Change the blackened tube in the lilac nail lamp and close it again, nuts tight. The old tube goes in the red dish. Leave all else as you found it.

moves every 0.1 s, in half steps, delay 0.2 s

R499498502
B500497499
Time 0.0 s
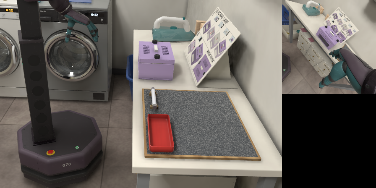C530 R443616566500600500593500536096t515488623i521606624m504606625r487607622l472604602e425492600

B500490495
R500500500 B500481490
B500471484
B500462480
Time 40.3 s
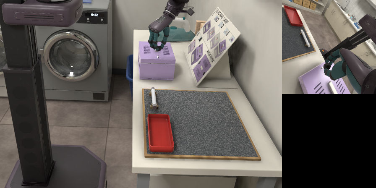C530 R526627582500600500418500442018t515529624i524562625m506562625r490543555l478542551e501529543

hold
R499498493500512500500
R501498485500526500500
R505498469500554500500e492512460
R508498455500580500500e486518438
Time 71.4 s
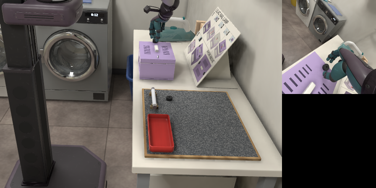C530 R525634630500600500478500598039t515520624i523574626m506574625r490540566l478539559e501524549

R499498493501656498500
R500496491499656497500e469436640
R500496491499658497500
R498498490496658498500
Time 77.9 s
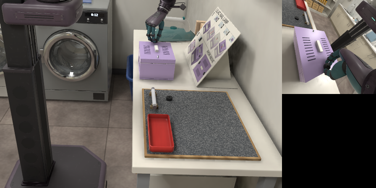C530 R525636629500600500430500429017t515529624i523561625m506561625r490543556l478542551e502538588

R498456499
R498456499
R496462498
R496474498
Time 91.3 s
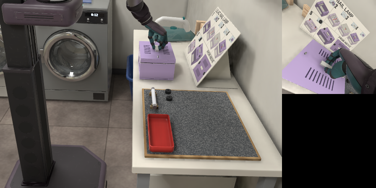C530 R526637606500600500600500504010t516535624i523560625m507560625r490542556l480538554e498524538

R498476499
R498466499
R498454499
R499448497
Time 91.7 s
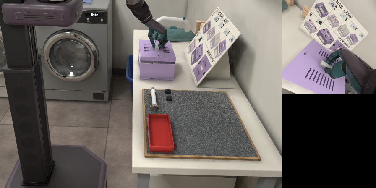C530 R526634606500600500600500504010t516535624i523560625m507560625r490542556l480538554e497523538

R499452497e481462490
R499462497
hold
R499488497
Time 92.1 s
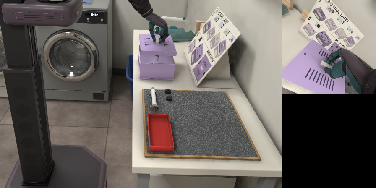C530 R526627606500600500600500504010t516535624i523560625m507560625r490542556l480538554e494516537

hold
hold
hold
R498498490
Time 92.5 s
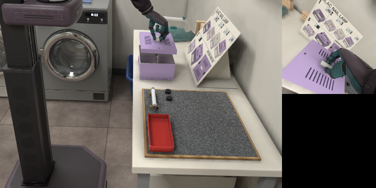C530 R526625606500600500600500504010t516535624i523560625m507560625r490542556l480538554e493514536

R502498479
R506496455
R512496431
R517496405e460482435
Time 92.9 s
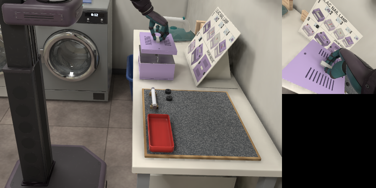C530 R526625604500600500600500504010t516535624i523560625m507560625r490542556l480538554e493514536

R520496382500502500500e447480420
R524496366e437478414
R526496353498502499500e431476418
R529496348499502497500e428476423
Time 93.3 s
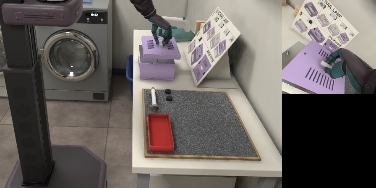C530 R529625589500600500600500503010t516535624i523560625m507560625r490542556l480538554e487511526

R529496348e429480433
R531496349e434482442
R536500352498502499500e442488451
R550510359e464502465
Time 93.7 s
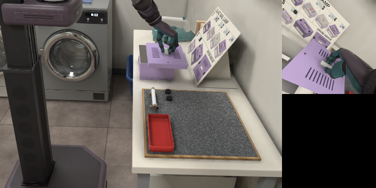C530 R534625564501600500600499503010t516535624i523560625m507560625r490542556l480538554e476507513

R567522370e493516483
R587536392499502497500
R603548412
R615558432499502497500
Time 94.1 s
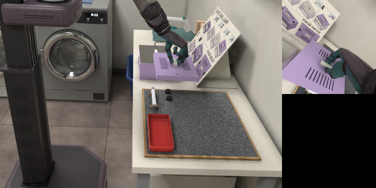C530 R543627542501600499600499502010t516535624i523560625m507560625r490542556l480538554e469507507

R617566447
R599572462
R572576475
R542576486
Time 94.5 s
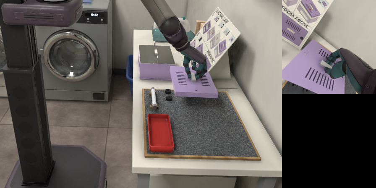C530 R561637530502600499600498501010t516535624i524560625m507560625r490542556l480538554e479515511

R519570494
R504558500
R499544502
R498532504
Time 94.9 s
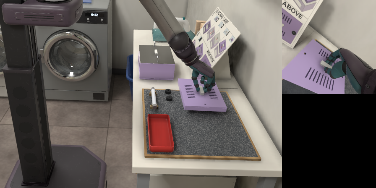C530 R569650527502600499600498501010t516535624i524560625m507560625r490542556l480538554e486527514

R499522502e498532487
R497516501e498526490
R497510501
hold
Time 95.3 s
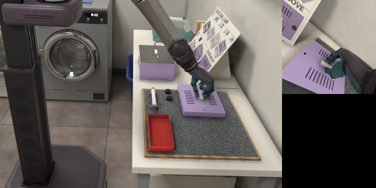C530 R569655527502600499600498501010t516535623i524560625m507560625r490542556l480538554e487535512

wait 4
R499500502
hold
hold
hold
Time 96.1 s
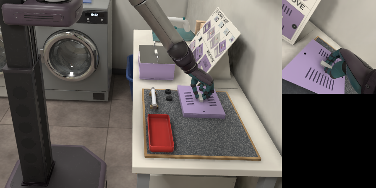C530 R569657527502600499600498501010t516535624i524560625m507560625r490542556l480538554e486537510

Rt501515495i499493498m499493497l500500501
Rt501500500i500499500m500499500l500500501
Rt500498500i500502500m500502500l501500500
Rt500496500i500504500m500504500l501500500
Rt500492500i500509500m500508500r500499502l500500501
R497500501t499492500m500508500r500497503l500500503
Rt499492500i500504500m500504500r500499506
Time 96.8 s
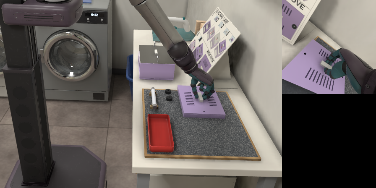C530 R569657528502600499600498501015t516532624i524562625m507562625r490542556l479538554e487537511

Ri500501500r500499504
R497492501t499496501r500500503l500500501
R497482501r500500502l500500501
R496458503t500500501r500500502
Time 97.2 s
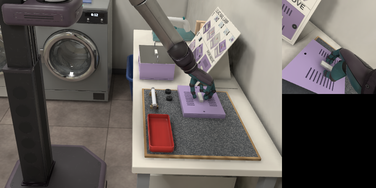C530 R569657528502600499600498501030t515524624i524569625m507569625r490540561l479538557e487537511

R493430505t500503500r500500502l501501501
R480412528r500500502
R461408565r500500502l500501501
R441414602e478416516
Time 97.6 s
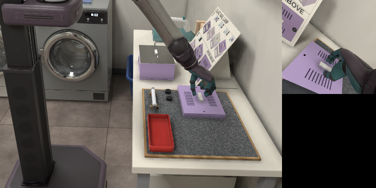C530 R569652528502600499600498501031t515522625i524569625m507569625r490540564l479538558e486531512

R427422624499498502500l500500501e479426518
R421430635501498503500e483434523
R417438639e490442531
R415448643501498503500e500454538
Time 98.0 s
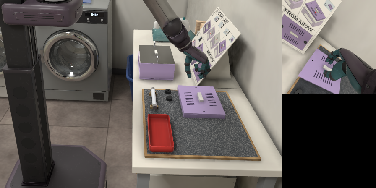C530 R561637541503600499600497501030t515524624i524569625m506569625r490540566l479539559e482518514

R416460645e510466544
R414474649501496503500e523482551
R412486648e533496556
R412494648e543508564
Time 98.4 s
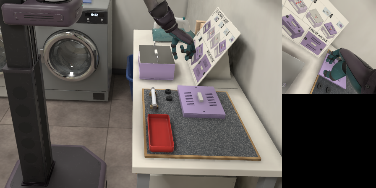C530 R548628564502600499600498502029t515524624i524569625m506569625r490540566l479539560e482510519

R414500649502498501500e549518574
R421508639502498501500e552528577
R432516620e548534576
R449524588e541536558
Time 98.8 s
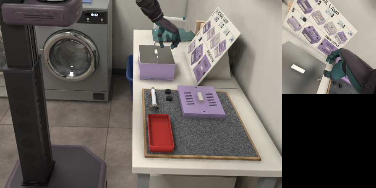C530 R535627589501600500600499503029t515524624i524569625m506569625r490540566l479539560e488510529

R468530551
R484528521
hold
hold
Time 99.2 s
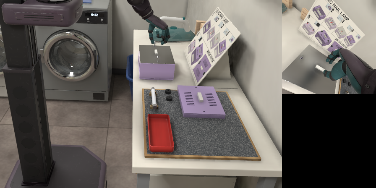C530 R526630605500600500600500504029t515524624i524569625m506569625r490540566l479539560e495516539

hold
R498500499
hold
hold
hold
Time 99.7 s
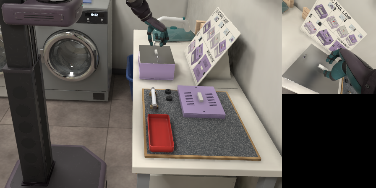C530 R525633606500600500600500504029t515524624i524569625m506569625r490540566l479539560e496518540

R499498497
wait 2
R499510497
R500524496
R502540496
R502546496
R499542497e514542499
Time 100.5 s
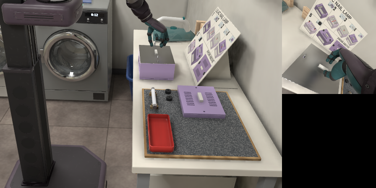C530 R525634606500600500600500504029t515524624i524569625m506569625r490540566l479539560e497519541

R497532496
R496520498
hold
hold
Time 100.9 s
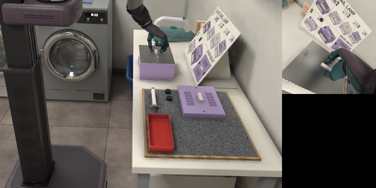C530 R526641606500600500600500504029t515524624i524569625m506569625r490540566l479539560e499526541

hold
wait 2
Rt500505500i500495500m500496500
hold
Ri500495500m500496500
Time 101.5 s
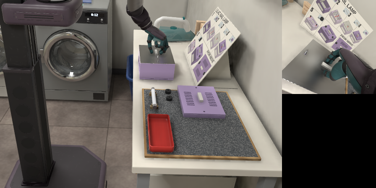C530 R526642606500600500600500504029t515525624i524569625m506568625r490540566l479539560e499527541

Rt500505500i500495500m500496500
Rt501505500i500495500m500496500
Rt501506500i500495500m500496500
Rt500506500i500495500m500496501
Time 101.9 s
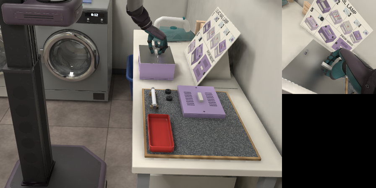C530 R526642606500600500600500504019t514528625i524562625m506563625r490540566l479539560e499527541

R498500499500500500500t500506500m500496501
Rt501509497i499496498m500497498
Rt503526489i497487495m499489494r500501498l500501498
Rt505539478i496480490m498483489r500500497l501500497
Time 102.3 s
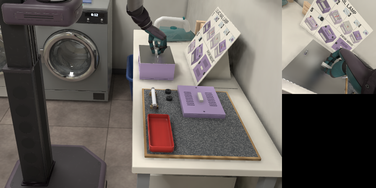C530 R526642606500600500600500504010t515533625i524558626m507559626r490540566l479539560e499527541

R498498499t505538478i496479490m499483490l501500497
Rt506540476i495478489m501481489r500500497l501501497
Rt507543474i494478489r500500497l501500497
Rt506542474r500500497l500500498
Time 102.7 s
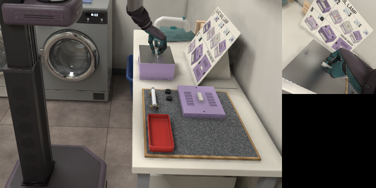C530 R526642606500600500600500504005t515536624i525556625m500557624r490540563l479539557e499527541

Rt505539477i494479489m501482490r500500497l500500498
Rt504536480i496480490m500484491l500500498
Rt503534482i496481491m500485492r500501497l500501498
Rt503533483i496482492m501486493l501499501
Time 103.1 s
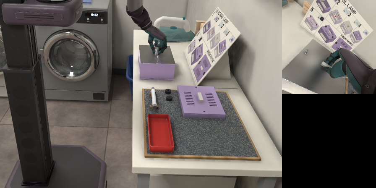C530 R526642606500600500600500504005t516537623i525557625m505557624r491540559l479539554e499527541

hold
hold
Rl501499501
hold
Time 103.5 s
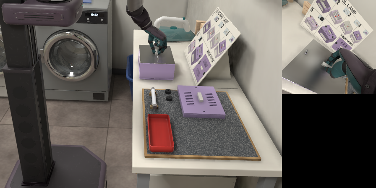C530 R526642606500600500600500504006t515537623i520557625m505557624r491541557l479539554e500527541

Ri501481491
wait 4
R499496497
R499494497
R499488497
R497484496
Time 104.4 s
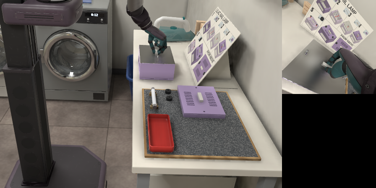C530 R526642606500600500600500504006t514536623i517557624m505557624r491541557l480538554e499527541

R497474496
R499466497
R499454497
R500448496
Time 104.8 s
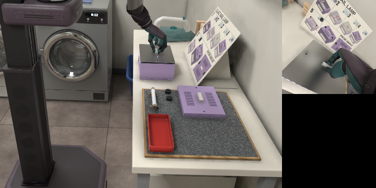C530 R526641606500600500600500504006t514537623i517557624m505557624r491541557l480538554e499525541

R500450496e481460492
R499462497
hold
R500486496
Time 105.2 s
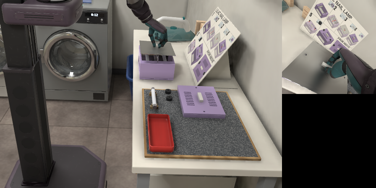C530 R526633606500600500600500504006t515536623i517557624m505557624r491541557l480538554e496518540

hold
hold
hold
hold
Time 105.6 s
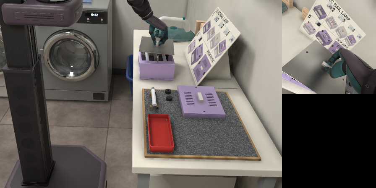C530 R526631605500600500600500504005t515537623i516557624m505557624r491541557l480538554e495516540

hold
R499496488
R503496477
R507496454
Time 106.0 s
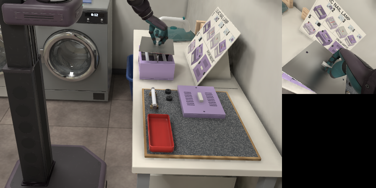C530 R526631605500600500600500504005t515537623i516557624m505557624r491541557l480538554e495516540

R512496431500498500500
R517496400501498498500e461484425
R521496375e448482406
R524496357503498499500e435480400
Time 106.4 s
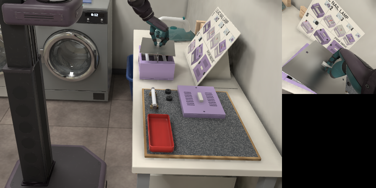C530 R527630600500600500600500504005t515537623i516557624m505557624r491541557l480538554e493514536

R526496349e428476405
R526494344e424476412
R525494343501498498500
R526494341501498498500
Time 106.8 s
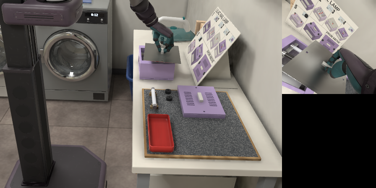C530 R531630579501600501600499505005t515537623i516557624m505557624r491541557l480538554e484511520

R527498342501496498500
R532502347
R537508350
R542514353501498498500
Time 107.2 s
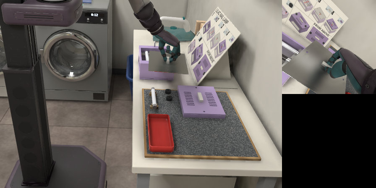C530 R536630553501600502600499506005t515537623i516557624m505557624r491541557l480538554e472508508

R544520354
R546524354501498498500
R548526355501498498500
R551528357
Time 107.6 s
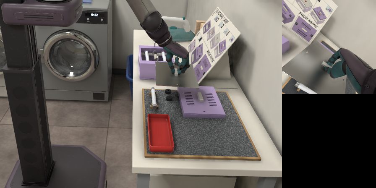C530 R543632529501600502600498508005t515537623i516557624m505557624r491541557l480538554e466510502

R553528358501498498500e516558483
R555528359e524566488
R554528361501498498500
R552530360501498498500
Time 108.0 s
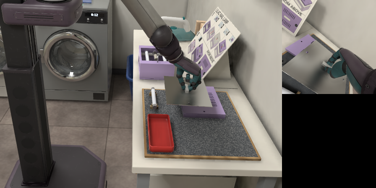C530 R551637505502600503600498509005t515537623i516557624m505557624r491541557l480538554e466519498

R549536365
R541548386499498497500
R530558414
R517566448
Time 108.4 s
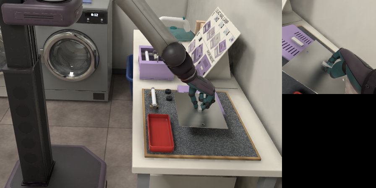C530 R560643482502600505599498510005t515537623i516557624m505557624r491541557l480538554e471532496

R507566474498500499500
R501556489
R497544496
R498532499
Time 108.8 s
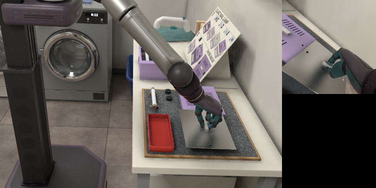C530 R564653471502600505599497511005t515537623i516557624m505557624r491541557l480538554e474549497

R497524501
R498516504
R499510502
R498506504
